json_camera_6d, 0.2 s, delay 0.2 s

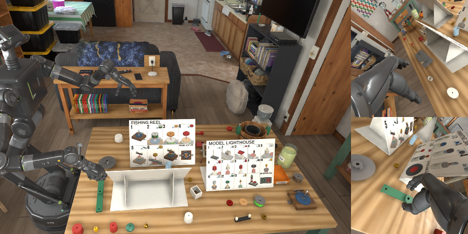R -440 338 1319, -12 79 60, 99 3 16, 44, tips 15 17 124, 24 76 126, 7 76 125, -10 40 66, -22 39 60. L -333 -150 1585, -6 81 59, -100 0 -10, 96, tips 15 12 123, 21 -106 124, 4 -106 125, -13 -107 122, -28 -104 102. Base. Camera 1161, 6 -81 -58
{"right": {"position": [-0.440, 0.338, 1.319], "rotation": [-0.106, -0.607, 0.788, 0.987, 0.032, 0.157], "gripper": 0.044, "thumb": [0.015, 0.017, 0.124], "index": [0.024, 0.076, 0.126], "middle": [0.007, 0.076, 0.125], "ring": [-0.010, 0.040, 0.066], "little": [-0.022, 0.039, 0.060]}, "left": {"position": [-0.333, -0.150, 1.585], "rotation": [0.081, 0.589, -0.804, -0.995, 0.000, -0.099], "gripper": 0.096, "thumb": [0.015, 0.012, 0.123], "index": [0.021, -0.106, 0.124], "middle": [0.004, -0.106, 0.125], "ring": [-0.013, -0.107, 0.122], "little": [-0.028, -0.104, 0.102]}, "base": [0.000, 0.000, 0.000]}

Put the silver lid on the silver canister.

{"right": {"position": [-0.430, 0.387, 1.309], "rotation": [-0.199, -0.580, 0.790, 0.980, -0.116, 0.162], "gripper": 0.044, "thumb": [0.015, 0.017, 0.124], "index": [0.024, 0.076, 0.126], "middle": [0.007, 0.077, 0.125], "ring": [-0.009, 0.040, 0.066], "little": [-0.021, 0.039, 0.060]}, "left": {"position": [-0.333, -0.150, 1.584], "rotation": [0.080, 0.589, -0.804, -0.995, 0.000, -0.099], "gripper": 0.096, "thumb": [0.015, 0.012, 0.123], "index": [0.021, -0.106, 0.124], "middle": [0.004, -0.106, 0.125], "ring": [-0.013, -0.107, 0.122], "little": [-0.028, -0.104, 0.102]}, "base": [0.000, 0.000, 0.000]}
